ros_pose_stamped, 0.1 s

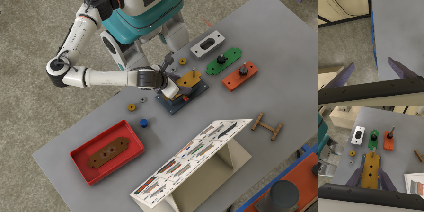R 437 -174 988, 2 57 -82, 100 -4 0, 56. L 493 453 1059, 0 0 -100, 0 -100 0, 128. Base. Camera 1082 -727 2562, -36 24 -90, 65 76 -6
right_pose: {position: {x: 0.4366, y: -0.1739, z: 0.9881}, orientation: {x: -0.689, y: -0.660, z: -0.217, w: 0.208}}
right_gripper: {position: 0.0556}
left_pose: {position: {x: 0.4934, y: 0.4528, z: 1.0589}, orientation: {x: -1.000, y: 0.000, z: 0.000, w: 0.000}}
left_gripper: {position: 0.1280}
base: {forward: 0.0000, left: 0.0000, turn_left: 0.000}

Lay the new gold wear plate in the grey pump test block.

right_pose: {position: {x: 0.4366, y: -0.1741, z: 0.9863}, orientation: {x: -0.689, y: -0.660, z: -0.217, w: 0.209}}
right_gripper: {position: 0.0455}
left_pose: {position: {x: 0.4934, y: 0.4530, z: 1.0587}, orientation: {x: -1.000, y: -0.001, z: 0.000, w: 0.000}}
